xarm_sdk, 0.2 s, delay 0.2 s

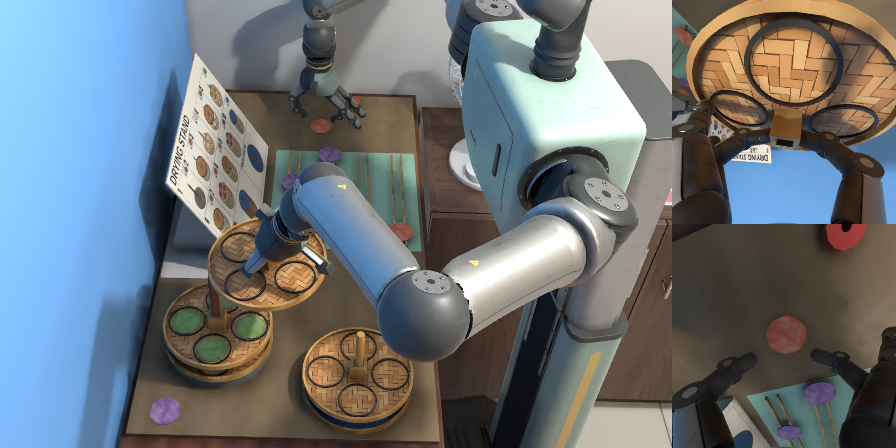R 298 -648 48, -1 0 -100, -92 39 1, 57, tips 0 -38 135, 23 102 129, 0 37 137, -23 102 129. L 491 10 290, 23 -46 -86, 73 66 -16, 25, tips 0 23 129, 23 -82 143, 0 -19 130, -23 -84 143. Camera 559 983 1332, -13 -69 -71, -99 16 2
right.set_servo_cartesian([298.5, -647.8, 48.4, 179.6, -0.1, -113.1])
right.set_gripper_position(385)
right.move_thumb(0.0, -38.1, 134.8)
right.move_index(23.0, 102.2, 129.1)
right.move_middle(0.0, 36.7, 136.7)
right.move_ring(-23.0, 102.2, 129.0)
left.set_servo_cartesian([490.6, 9.8, 290.3, -169.3, 29.5, 137.3])
left.set_gripper_position(168)
left.move_thumb(0.0, 23.5, 128.8)
left.move_index(23.0, -82.4, 142.9)
left.move_middle(0.0, -19.2, 130.4)
left.move_ring(-23.0, -83.7, 142.6)

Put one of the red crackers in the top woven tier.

right.set_servo_cartesian([290.7, -658.0, 35.4, 179.8, -0.1, -112.8])
right.move_thumb(0.0, -37.4, 134.5)
right.move_index(23.0, 102.3, 129.0)
right.move_middle(0.0, 36.2, 136.4)
right.move_ring(-23.0, 101.9, 129.3)
left.set_servo_cartesian([571.8, -19.9, 276.0, -169.3, 29.7, 162.2])
left.set_gripper_position(71)
left.move_thumb(0.0, 21.2, 127.8)
left.move_index(23.0, -83.1, 142.4)
left.move_middle(0.0, -13.7, 128.0)
left.move_ring(-23.0, -84.3, 142.3)
